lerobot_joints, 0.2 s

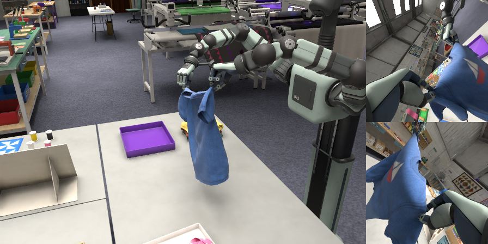R joints 138 33 40 82 15 -27 -55, 632 -150 427, 19 21 -96, 74 61 28, 0, tips 13 32 103, 14 44 104, 6 38 53, -8 36 47. L joints 134 37 69 72 39 -29 -86, 630 147 534, 41 -17 -90, -52 76 -38, 0, tips 14 -32 103, 14 -45 104, 6 -37 53, -8 -36 47. Torso joints 799. Base. Camera 1043 1065 893, -28 -86 -44, -95 32 -3
{"right_j1.pos": 138.5, "right_j2.pos": 33.1, "right_j3.pos": 40.2, "right_j4.pos": 81.8, "right_j5.pos": 14.7, "right_j6.pos": -27.0, "right_j7.pos": -55.0, "right_grip.pos": 0, "right_thumb_x.pos": 13.1, "right_thumb_y.pos": 32.3, "right_thumb_z.pos": 103.4, "right_index_x.pos": 14.5, "right_index_y.pos": 44.0, "right_index_z.pos": 104.3, "right_middle_x.pos": 5.5, "right_middle_y.pos": 37.8, "right_middle_z.pos": 52.9, "right_ring_x.pos": -8.4, "right_ring_y.pos": 36.2, "right_ring_z.pos": 47.1, "left_j1.pos": 134.1, "left_j2.pos": 36.8, "left_j3.pos": 69.2, "left_j4.pos": 71.9, "left_j5.pos": 38.9, "left_j6.pos": -29.4, "left_j7.pos": -85.7, "left_grip.pos": 0, "left_thumb_x.pos": 13.9, "left_thumb_y.pos": -32.4, "left_thumb_z.pos": 103.3, "left_index_x.pos": 14.3, "left_index_y.pos": -45.5, "left_index_z.pos": 104.2, "left_middle_x.pos": 5.7, "left_middle_y.pos": -37.4, "left_middle_z.pos": 52.8, "left_ring_x.pos": -8.3, "left_ring_y.pos": -35.8, "left_ring_z.pos": 46.7, "t1.pos": 798.6, "forward.pos": 0.0, "left.pos": 0.0, "turn_left.pos": 0.0}

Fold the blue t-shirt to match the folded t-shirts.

{"right_j1.pos": 140.5, "right_j2.pos": 31.1, "right_j3.pos": 39.4, "right_j4.pos": 80.4, "right_j5.pos": 15.6, "right_j6.pos": -24.9, "right_j7.pos": -55.7, "right_grip.pos": 0, "right_thumb_x.pos": 14.4, "right_thumb_y.pos": 43.0, "right_thumb_z.pos": 99.3, "right_index_x.pos": 16.0, "right_index_y.pos": 33.8, "right_index_z.pos": 100.1, "right_middle_x.pos": 5.5, "right_middle_y.pos": 37.8, "right_middle_z.pos": 52.8, "right_ring_x.pos": -8.3, "right_ring_y.pos": 36.2, "right_ring_z.pos": 47.1, "left_j1.pos": 134.0, "left_j2.pos": 36.0, "left_j3.pos": 68.6, "left_j4.pos": 72.5, "left_j5.pos": 38.9, "left_j6.pos": -24.2, "left_j7.pos": -83.8, "left_grip.pos": 0, "left_thumb_x.pos": 14.2, "left_thumb_y.pos": -43.1, "left_thumb_z.pos": 99.3, "left_index_x.pos": 16.0, "left_index_y.pos": -34.6, "left_index_z.pos": 99.4, "left_middle_x.pos": 5.7, "left_middle_y.pos": -37.5, "left_middle_z.pos": 52.7, "left_ring_x.pos": -8.3, "left_ring_y.pos": -35.6, "left_ring_z.pos": 46.9, "t1.pos": 798.6, "forward.pos": 0.0, "left.pos": 0.0, "turn_left.pos": 0.0}
